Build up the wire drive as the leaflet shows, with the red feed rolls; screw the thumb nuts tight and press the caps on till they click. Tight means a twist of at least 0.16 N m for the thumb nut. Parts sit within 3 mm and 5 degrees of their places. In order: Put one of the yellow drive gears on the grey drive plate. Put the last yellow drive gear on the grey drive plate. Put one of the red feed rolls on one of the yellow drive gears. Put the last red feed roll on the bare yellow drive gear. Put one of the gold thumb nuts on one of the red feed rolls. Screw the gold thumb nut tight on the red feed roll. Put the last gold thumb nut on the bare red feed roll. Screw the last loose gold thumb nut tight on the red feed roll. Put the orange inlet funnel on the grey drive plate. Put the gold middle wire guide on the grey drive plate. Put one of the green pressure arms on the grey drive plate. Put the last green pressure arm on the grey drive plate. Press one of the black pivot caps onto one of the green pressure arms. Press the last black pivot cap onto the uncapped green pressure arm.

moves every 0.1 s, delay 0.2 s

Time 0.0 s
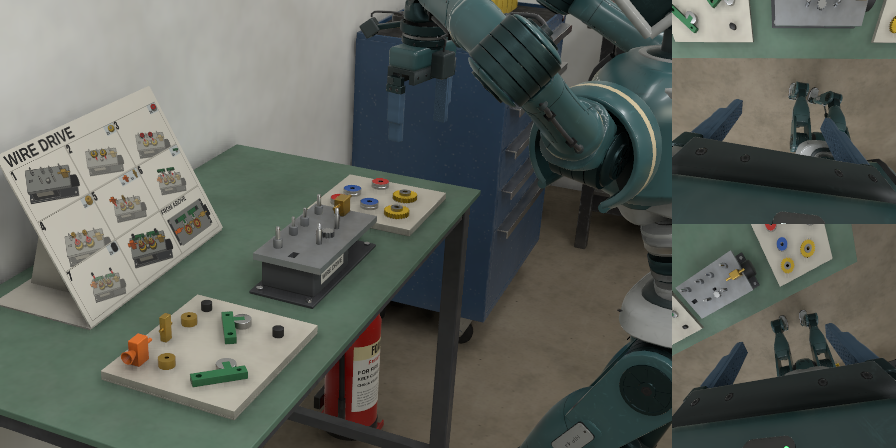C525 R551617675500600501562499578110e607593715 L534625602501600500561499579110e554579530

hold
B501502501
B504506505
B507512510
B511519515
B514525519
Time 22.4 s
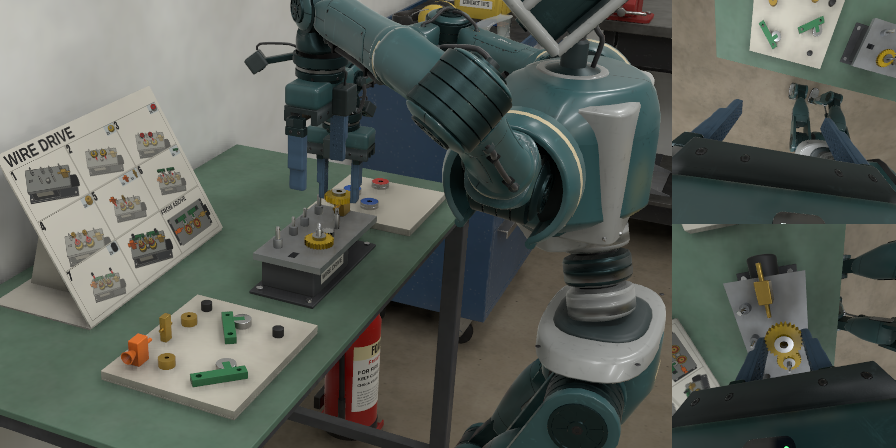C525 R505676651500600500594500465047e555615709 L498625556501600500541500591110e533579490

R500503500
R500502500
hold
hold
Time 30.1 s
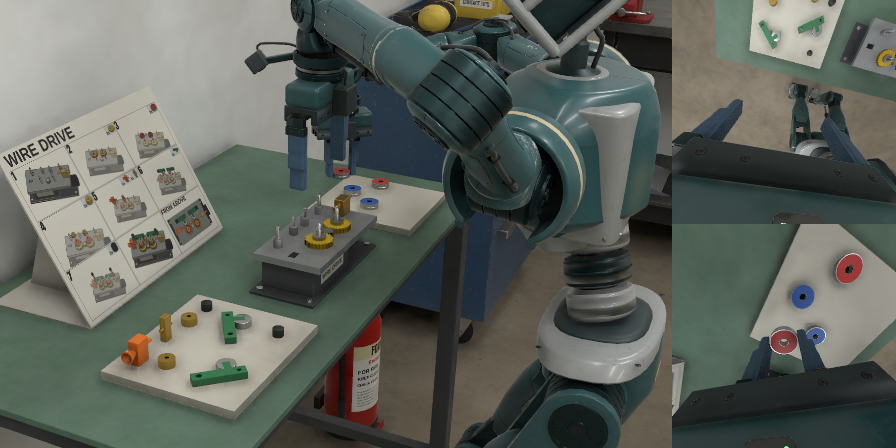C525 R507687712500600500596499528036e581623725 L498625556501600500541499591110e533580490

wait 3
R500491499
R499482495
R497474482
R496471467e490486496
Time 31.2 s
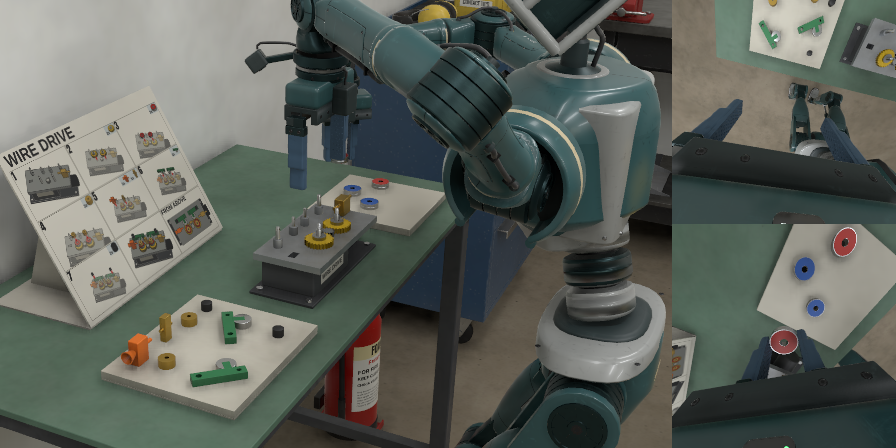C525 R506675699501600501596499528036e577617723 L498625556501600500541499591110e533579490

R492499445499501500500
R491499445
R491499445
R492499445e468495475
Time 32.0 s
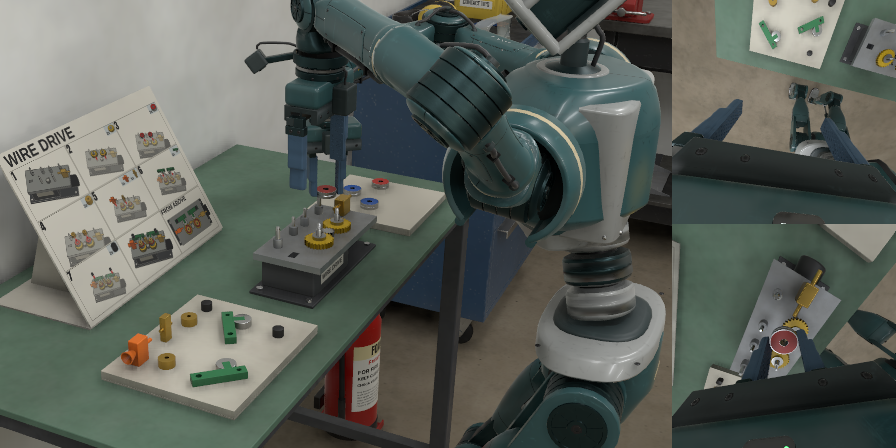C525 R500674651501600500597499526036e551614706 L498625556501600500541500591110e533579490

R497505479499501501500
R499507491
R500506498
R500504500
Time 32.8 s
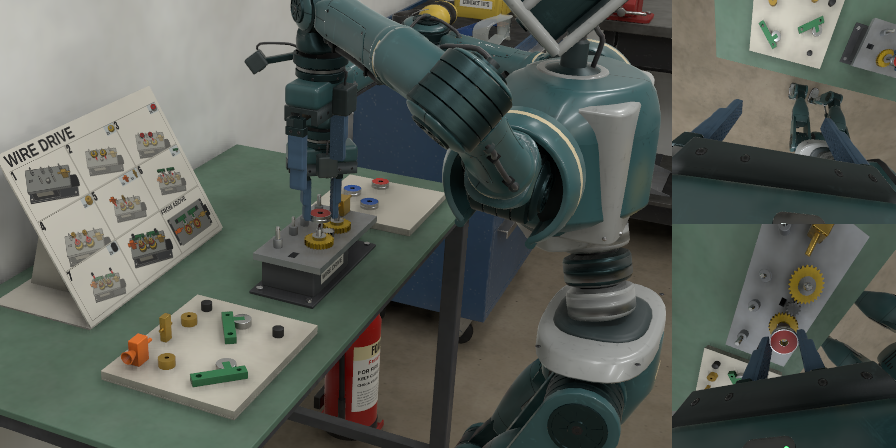C525 R498677635500600500597500525036e543616695 L498625556501600500541499591110e533579490

R500500500
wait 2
R500502500
R500505500
R500510500
R500512499
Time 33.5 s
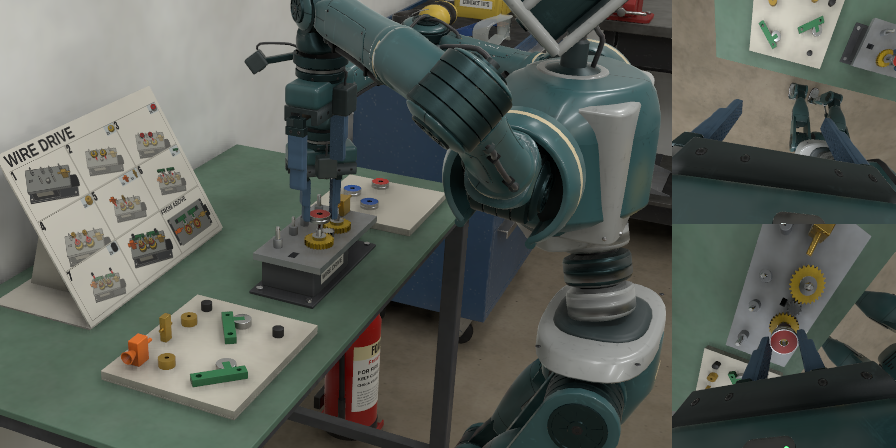C525 R498678635500600500597500525036e543616695 L498625556501600500541499591110e533579490

R500509499
R500505500
hold
hold
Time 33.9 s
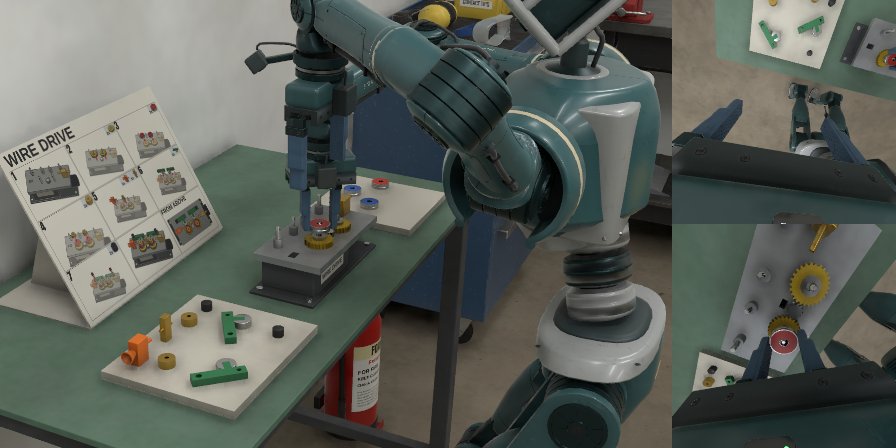C525 R498682634500600500597500525036e542618695 L498625556501600500541499591110e533579490

hold
R500503500
R500506500
R500505500
R500503500501500499515
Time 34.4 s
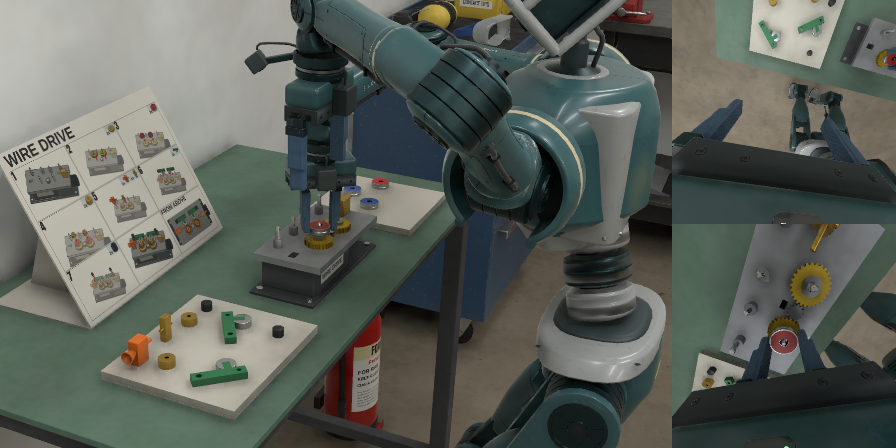C525 R498683634500600500597500525036e542619695 L498625556501600500541499591110e533579490

R500501500501500499509
R500500500500500500500
R500500500
hold
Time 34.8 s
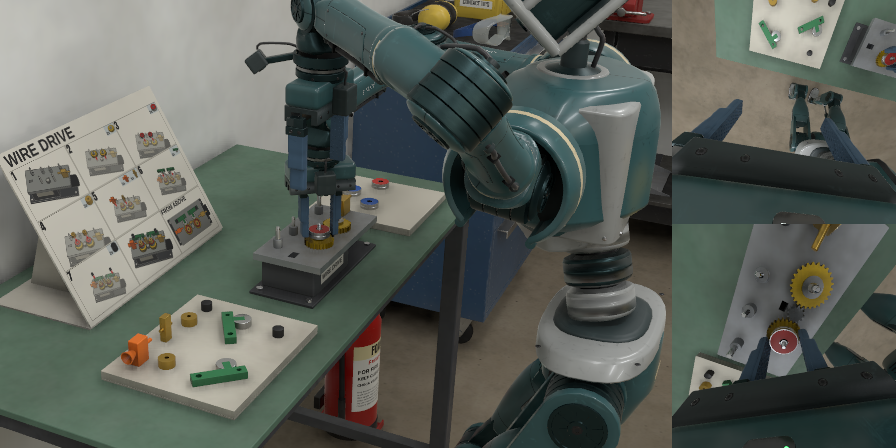C525 R498685634501600501597499525045e542620694 L498625556501600500541499591110e533579490

hold
R500492500
R501484503
R506480517
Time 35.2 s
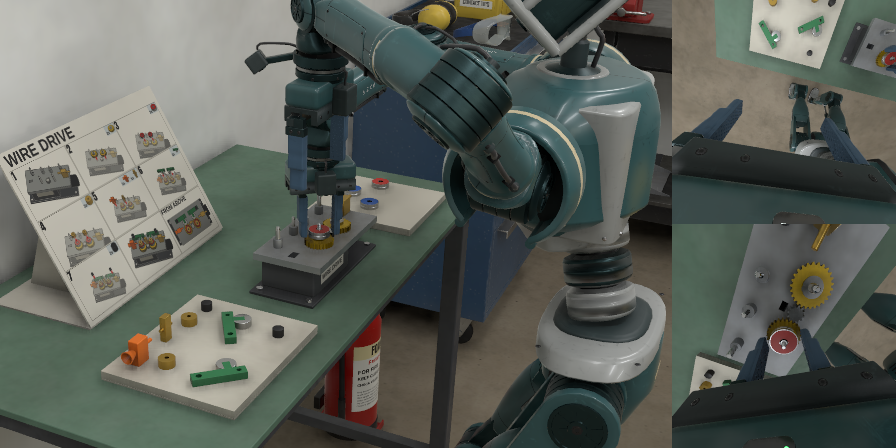C525 R498685634501600500597499525045e542620695 L498625556501600500541499591110e533579490

R511481533500499500505
R515487545
R516494549
R517499550
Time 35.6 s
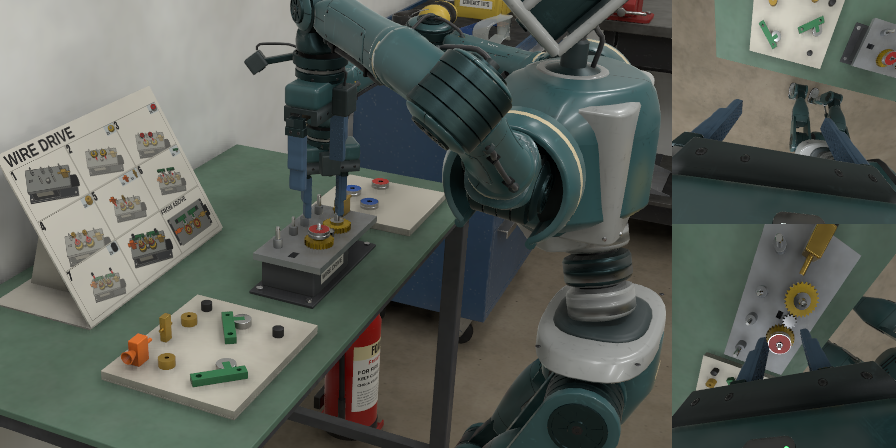C525 R500677642501600501597499525045e547616701 L498625556501600500541499591110e533579490

R517500550
R518500550500499500500e537499524
R518500550
R518500551
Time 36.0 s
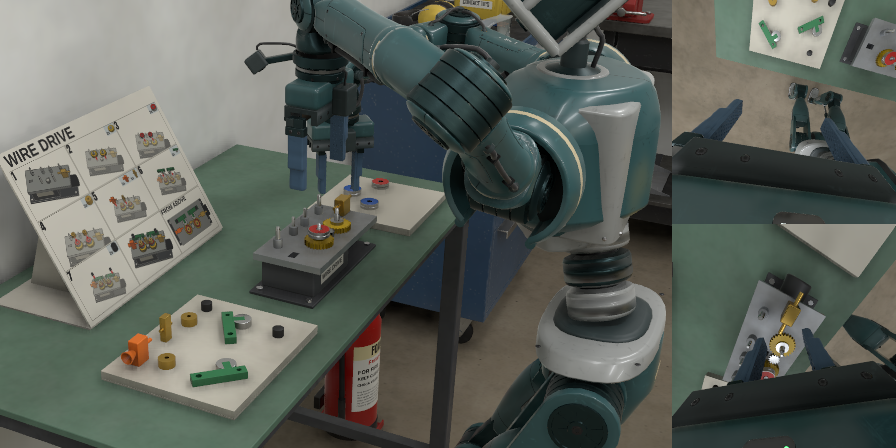C525 R506675664500600500597500526050e562616715 L498625556501600500541499591110e533580490

R518501551
R518500551
R518499550501499499500
R517499549
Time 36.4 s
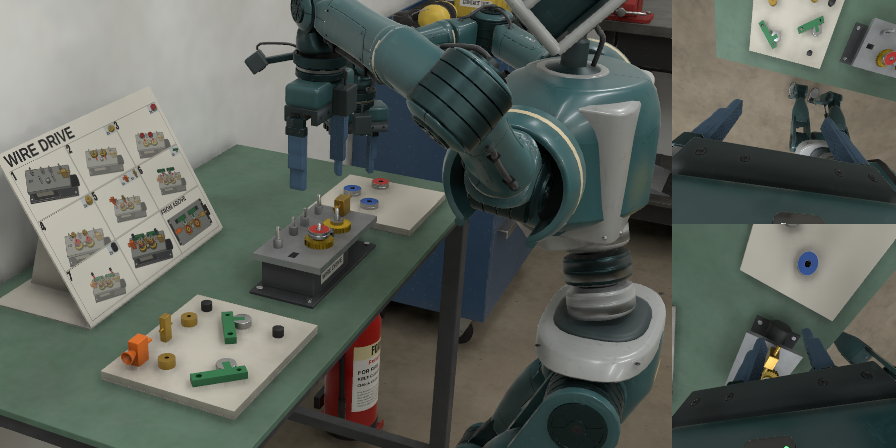C525 R514676686500600500596500527050e579617724 L498625556501600500541499591110e533579490

R517500550
R517501551500500500500e529500504
R517503551
R515510547
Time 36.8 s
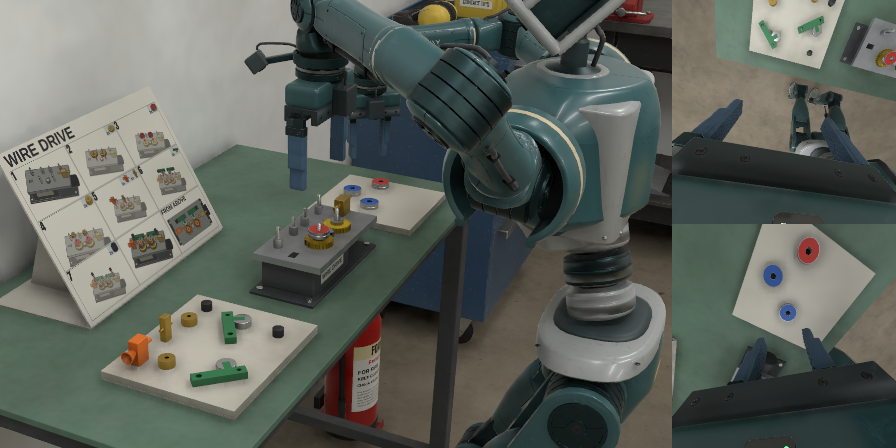C525 R521675708501600500596499528050e593619728 L498625556501600500541499591110e533579490

R514520542500499500500
R510530531
R506536519
R503533509
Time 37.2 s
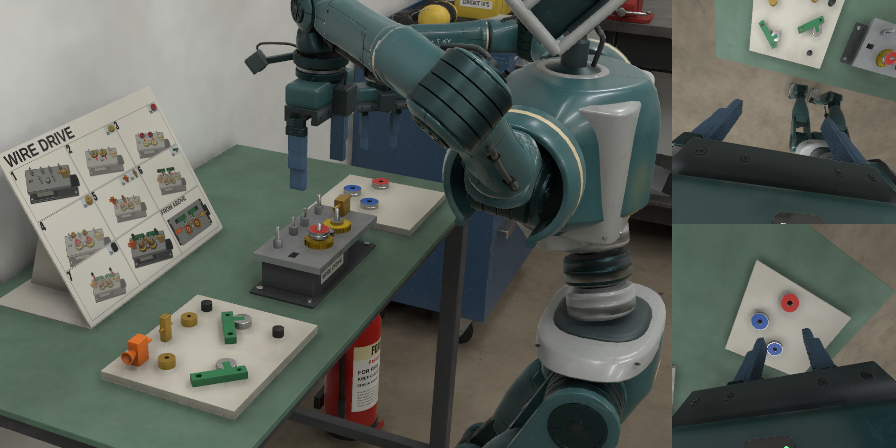C525 R527680729501600500596500528050e602621729 L498625556501600500541499591110e533579490

R502526503
R500516500501500500500
R500509500
hold
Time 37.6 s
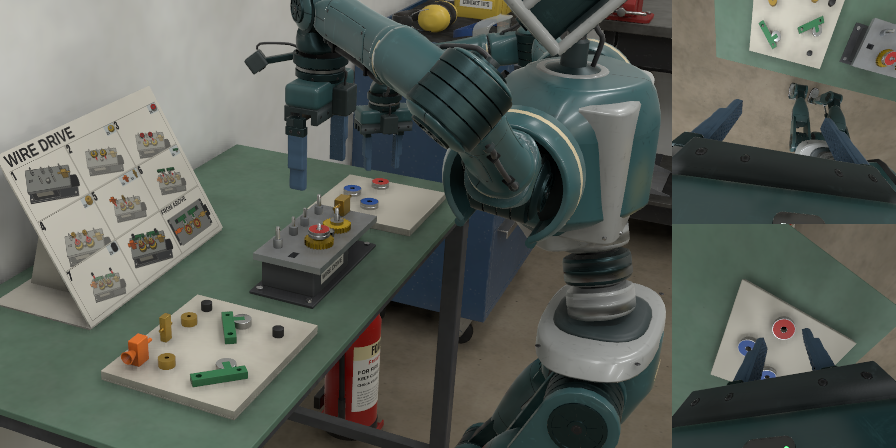C525 R529694735501600500596499529050e603625730 L498625556501600500541499591110e533579490

R500501500
hold
hold
R500506500
R500511500
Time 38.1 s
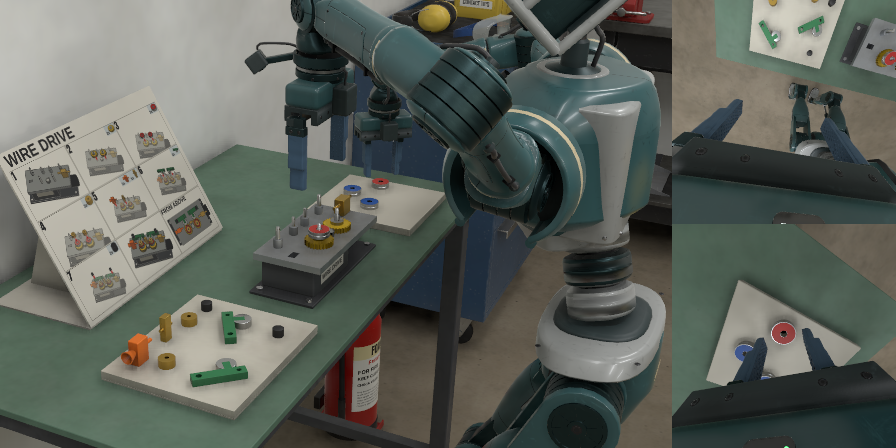C525 R529696735501600500596499528050e602625729 L498625556501600500541499591110e533579490

R500514500
R500512500
R500508500
R500504500
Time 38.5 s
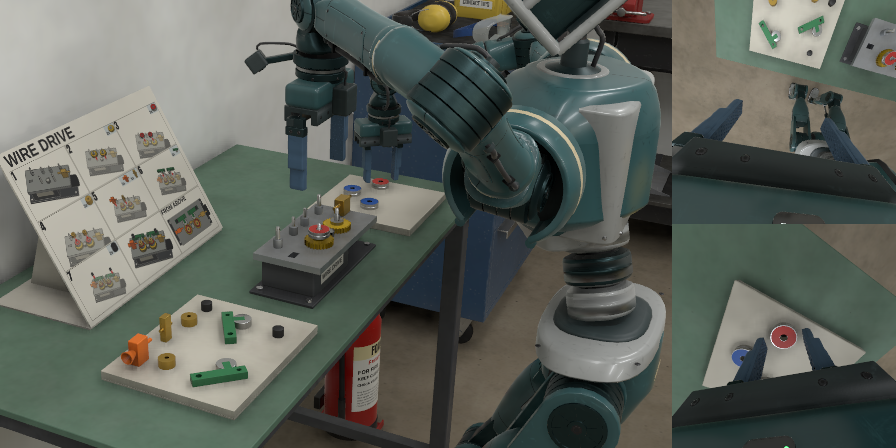C525 R529700734501600500596499528050e602627729 L498625556501600500541499591110e533579490

hold
hold
R500500500500500500460
R500500500500500500460
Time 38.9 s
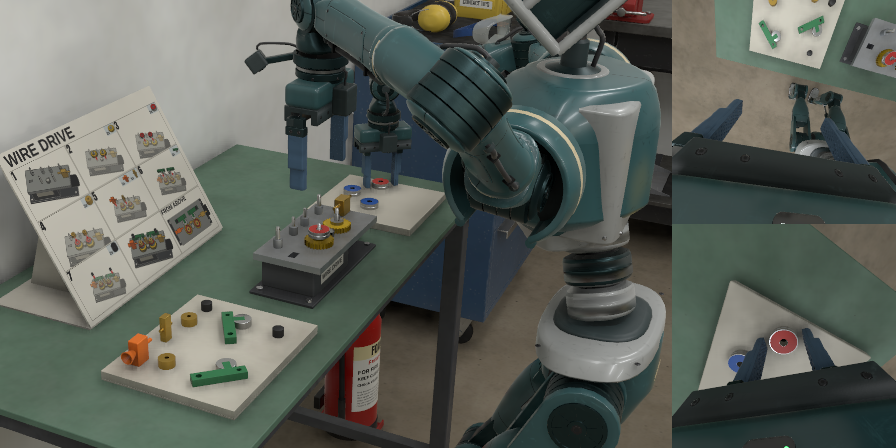C525 R529702735501600500596499528050e601627729 L498625556501600500541499591110e533579490

R500500500500500500460
R500500500500500500461
hold
hold
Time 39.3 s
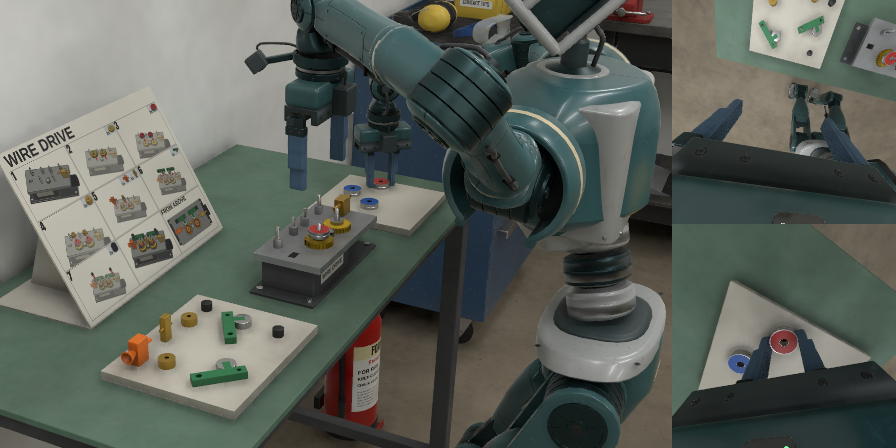C525 R529702735501600500596499528036e601627729 L498625556501600500541499591110e533579490

R500499500
R500493500
R499485500
R500475500e504490501
R500469500e504489500
R500472500e503492500
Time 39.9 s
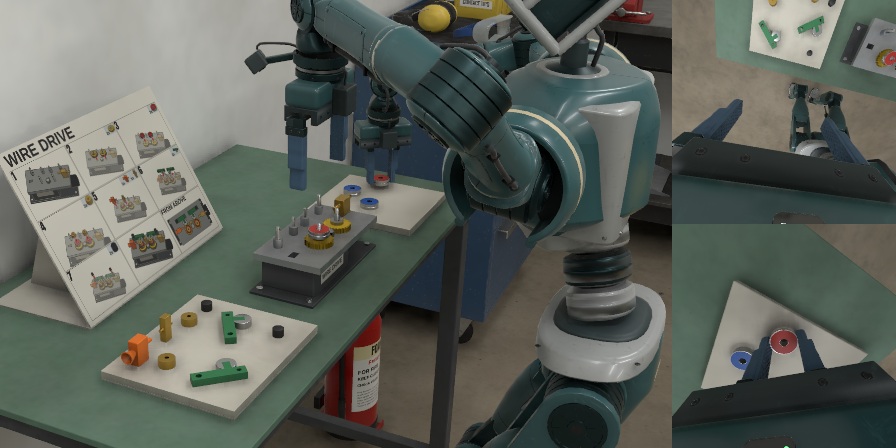C525 R529699735501600500596499529036e602627729 L498625556501600500541499591110e533579490

R500480500e501495500
R501490500e500497500
R500496500e500498500
hold
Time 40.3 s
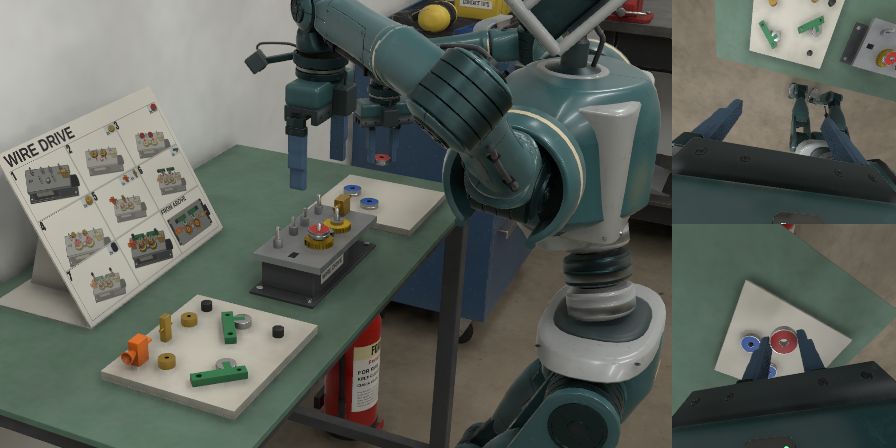C525 R529689735501600500596499528036e603623730 L498625556501600500541499591110e533579490

hold
R499493499
R498483495
R494475483
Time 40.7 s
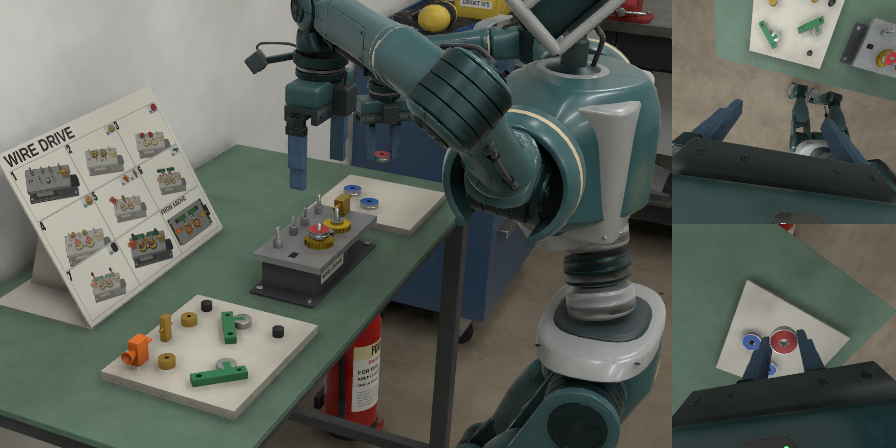C525 R529687735501600500596499528036e603622730 L498625556501600500541499591110e533579490

R490473469
R487480458500501500500
R484489452
R484496449e476493497
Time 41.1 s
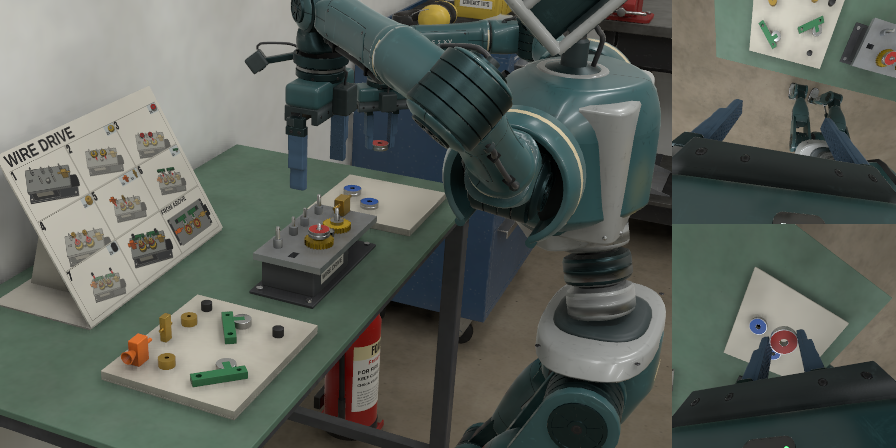C525 R526678727501600500596499528036e602620729 L498625556501600500541499591110e533579490

R484499447
R484498448
R485498449499501500500
R484499448
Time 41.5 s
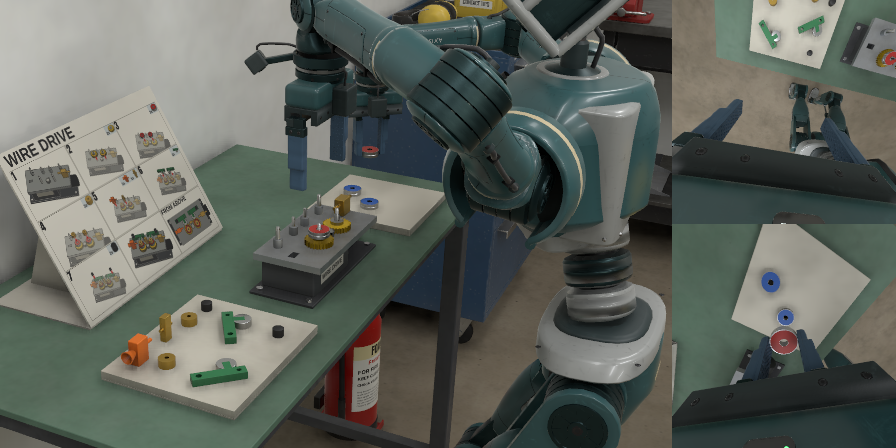C525 R520675705500600501596499528036e592617728 L498625556501600500541500591110e533580490

R484499448500501500500
R484499447e462494485
R484499448e462493482
R484498449
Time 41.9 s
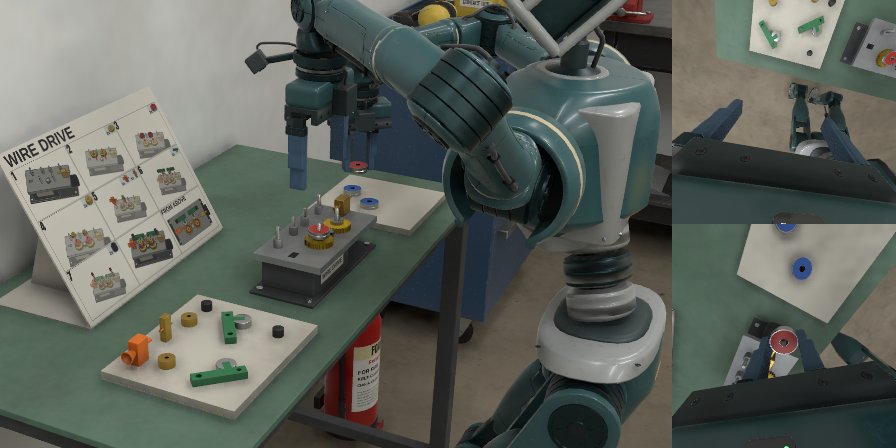C525 R514674682501600501597499526036e577616723 L498625556501600500541500591110e533580490

R485499451
R487501459500501500500
R490503469
R494505483
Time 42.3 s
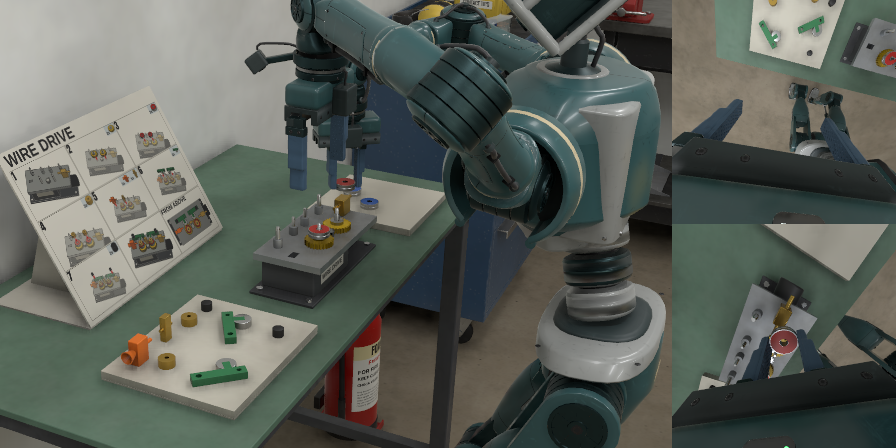C525 R508674660501600501597499526036e560614713 L498625556501600500541500591110e533579490

R498507493
R500506499
R500504500
hold
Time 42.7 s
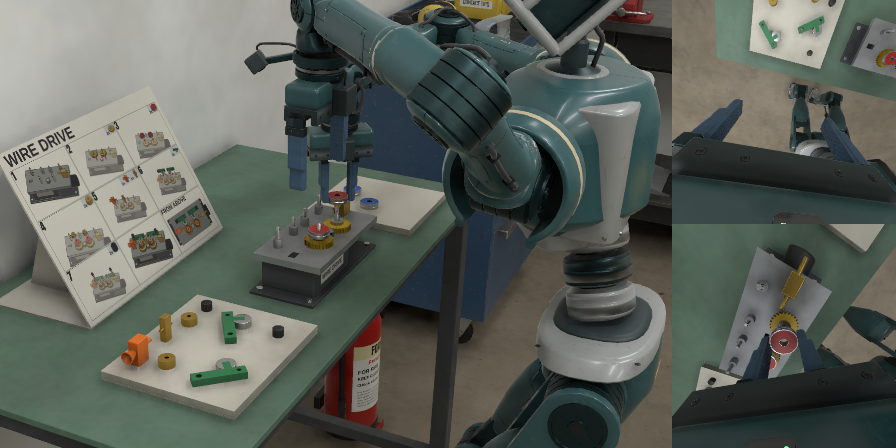C525 R505676651501600501597499525036e554615708 L498625556501600500541500591110e533579490

hold
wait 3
R500503500499500500500
R500506500
R500510501
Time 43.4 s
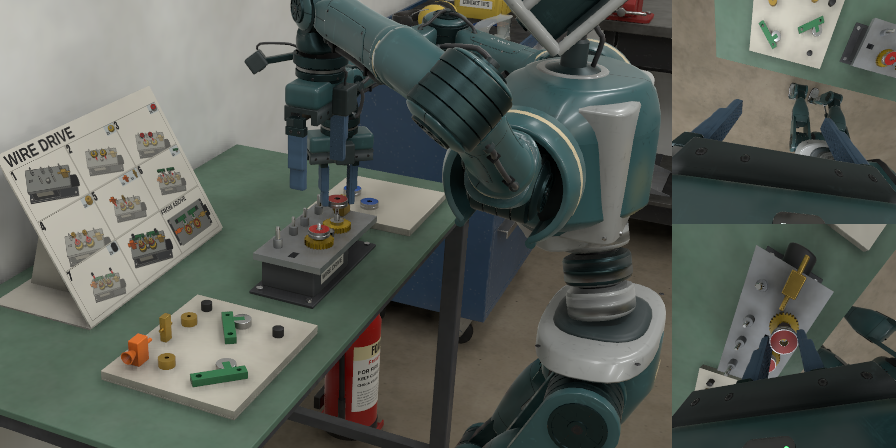C525 R505677651501600501597499525036e554616708 L498625556501600500541499591110e533579490

R500512501500500501500
R500510500
R500505500
R500501500
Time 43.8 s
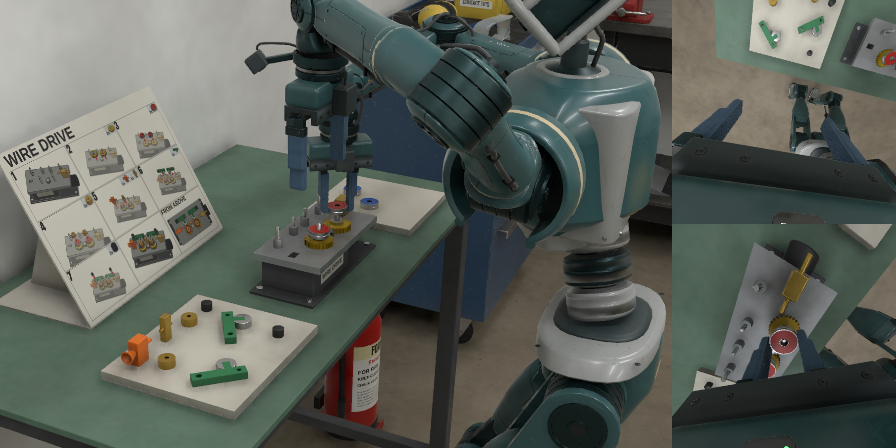C525 R505681651500600500597500525036e554618708 L498625556501600500541499591110e533579490

hold
hold
R500503500
R500506500
R500505500
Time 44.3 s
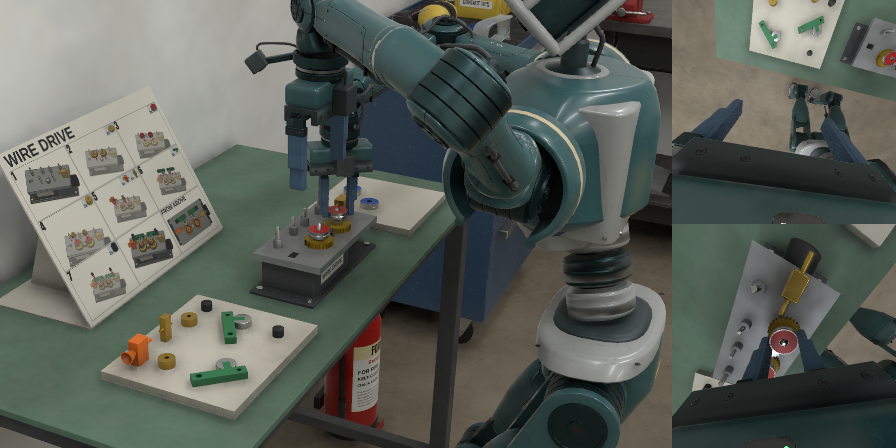C525 R505683651500600500597500525036e554619709 L498625556501600500541499591110e533579490

R500503500500500500514
R500502500500500500509
hold
hold
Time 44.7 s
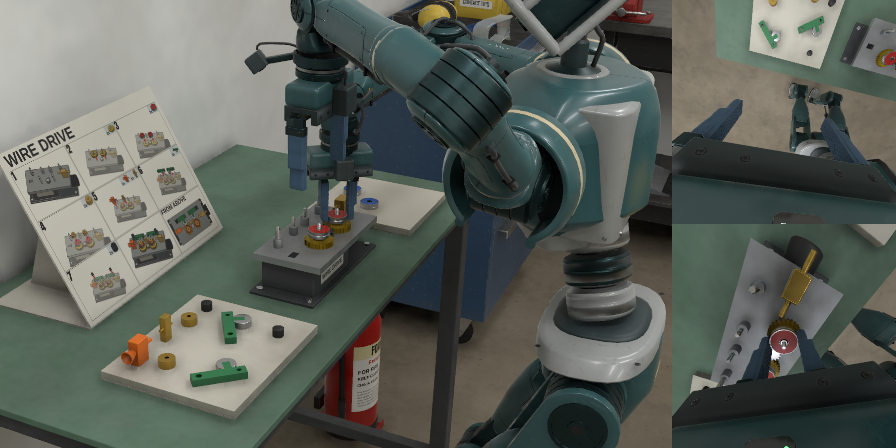C525 R505685651500600500597500525036e554620708 L498625556501600500541499591110e533579490

hold
hold
hold
hold
